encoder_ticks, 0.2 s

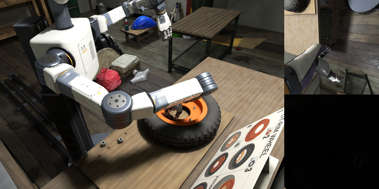R joints 80 30 -79 63 112 -113 -98, 536 -212 83, -13 -18 -97, -78 62 -1, 10, tips 15 28 124, 16 62 126, 7 45 62, -10 43 56, -22 42 51. L joints 92 69 -70 111 83 -108 -41, 461 407 226, 4 73 -68, -26 67 70, 96, tips 15 12 123, 21 -105 124, 4 -106 125, -13 -107 121, -28 -104 103. Torso joints 655. Base. Camera 543 -835 700, -15 77 -62, 99 14 -7
2962,2394,1145,2762,3327,763,928,10,15,28,124,16,62,126,7,45,62,-10,43,56,-22,42,51,3091,2828,1248,3315,2989,817,1586,96,15,12,123,21,-105,124,4,-106,125,-13,-107,121,-28,-104,103,655,0,0,2048

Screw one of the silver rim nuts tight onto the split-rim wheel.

3000,2349,1070,2707,3360,766,894,9,15,30,124,16,62,126,7,45,62,-10,43,56,-21,41,51,3090,2828,1248,3316,2989,817,1586,96,15,12,123,21,-106,124,4,-106,125,-12,-107,121,-28,-104,102,655,0,0,2048
